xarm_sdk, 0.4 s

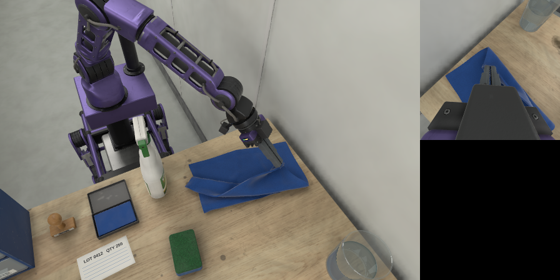R 605 363 84, 54 40 -74, 59 -81 0, 3. Camera 915 10 751, -54 26 -80, 43 90 0
arm.set_servo_cartesian([605.3, 362.8, 84.1, -179.8, -42.1, 36.1])
arm.set_gripper_position(27)

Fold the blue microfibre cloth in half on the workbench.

arm.set_servo_cartesian([567.3, 389.9, 62.6, -179.5, -42.1, 52.5])
arm.set_gripper_position(55)
